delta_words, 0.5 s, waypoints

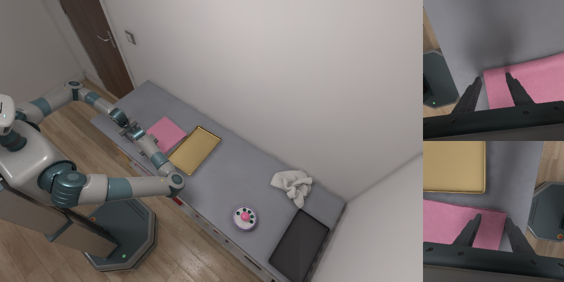R -381 1234 731, 9 99 10, -68 13 -73, 60. L -533 1238 871, 9 99 9, 69 -13 71, 60. Base. Camera 1283, -1 83 56, 100 1 0

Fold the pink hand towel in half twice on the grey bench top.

R left 5 down 32 near 5 ccw 1 L right 1 down 28 near 1 tipaway 0 B500500500
